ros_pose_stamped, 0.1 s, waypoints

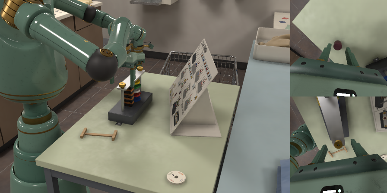R 358 -161 170, 0 0 -100, 84 -54 0, 76. L 496 213 48, 0 0 -100, 14 -99 0, 46. Base. Camera 189 -1278 662, 20 87 -44, 97 -23 0
right_pose: {position: {x: 0.3585, y: -0.1613, z: 0.1699}, orientation: {x: -0.879, y: -0.478, z: 0.000, w: 0.000}}
right_gripper: {position: 0.0756}
left_pose: {position: {x: 0.4960, y: 0.2129, z: 0.0477}, orientation: {x: 0.998, y: 0.068, z: 0.001, w: 0.000}}
left_gripper: {position: 0.0456}
base: {forward: 0.0000, left: 0.0000, turn_left: 0.000}

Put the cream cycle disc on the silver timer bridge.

right_pose: {position: {x: 0.3610, y: -0.1808, z: 0.1925}, orientation: {x: -0.877, y: -0.481, z: 0.001, w: 0.000}}
left_pose: {position: {x: 0.4957, y: 0.2129, z: 0.0474}, orientation: {x: 0.998, y: 0.064, z: 0.001, w: 0.000}}
base: {forward: 0.0001, left: 0.0000, turn_left: 0.000}
